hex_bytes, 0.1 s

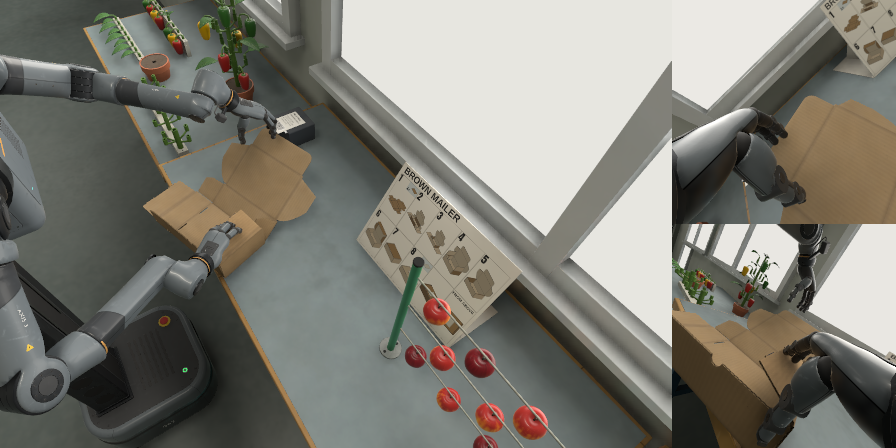R -312 1003 673, 3 89 46, 34 -44 83, 96, tips 17 -14 121, 29 108 123, 6 107 125, -18 107 121. L -225 875 993, 0 100 0, -92 0 -39, 75, tips 17 -1 124, 28 -92 125, 6 -93 125, -17 -93 121. Base. Camera 1895, 1 80 60, 100 -2 0

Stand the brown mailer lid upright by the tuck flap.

8008008008008008000008008008008008008008008008008008008007A973683780780079B361800800800800800800800800800800800800800800800
